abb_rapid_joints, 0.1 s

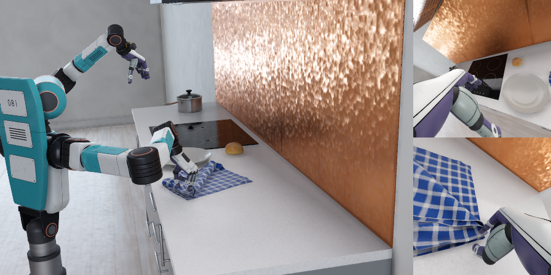R joints 84 101 -72 133 74 -96 97, 334 -438 956, -10 23 -97, 39 -88 -25, 11, tips 15 27 122, 15 69 123, 7 36 87, -9 32 78, -18 32 70. L joints 127 4 -68 61 74 -106 54, 561 -54 1314, 0 0 -100, -100 0 0, 93, tips 15 10 122, 21 -103 119, 4 -105 123, -13 -106 119, -28 -102 98. Torso joints 335. Camera -1072 -1524 1615, 79 55 -26, 56 -83 -5
T_ROB_R: MoveAbsJ [83.6,101.2,-71.8,132.9,73.8,-96.0,96.5], vmax, fine, tool0;
T_ROB_R: g_MoveTo 11.0;
T_ROB_R: Set_thumb [15.0,26.6,121.7];
T_ROB_R: Set_index [14.9,68.7,123.0];
T_ROB_R: Set_middle [6.5,36.4,86.8];
T_ROB_R: Set_ring [-8.5,31.6,78.0];
T_ROB_R: Set_little [-18.1,32.0,70.3];
T_ROB_L: MoveAbsJ [127.2,3.9,-68.1,60.8,74.2,-105.8,53.7], vmax, fine, tool0;
T_ROB_L: g_MoveTo 93.1;
T_ROB_L: Set_thumb [15.0,9.7,122.0];
T_ROB_L: Set_index [21.2,-103.4,119.1];
T_ROB_L: Set_middle [4.0,-104.9,122.9];
T_ROB_L: Set_ring [-12.5,-105.6,119.4];
T_ROB_L: Set_little [-28.4,-101.5,98.4];
Set_torso [335.3];

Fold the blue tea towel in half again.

T_ROB_R: MoveAbsJ [85.4,99.5,-67.8,131.8,77.1,-100.8,95.5], vmax, fine, tool0;
T_ROB_R: g_MoveTo 11.6;
T_ROB_R: Set_thumb [14.9,25.9,121.6];
T_ROB_R: Set_index [14.9,69.0,123.0];
T_ROB_R: Set_middle [6.5,36.0,86.3];
T_ROB_R: Set_ring [-8.6,31.5,77.7];
T_ROB_R: Set_little [-17.9,31.9,70.0];
T_ROB_L: MoveAbsJ [127.1,3.9,-68.1,60.9,74.2,-105.8,53.8], vmax, fine, tool0;
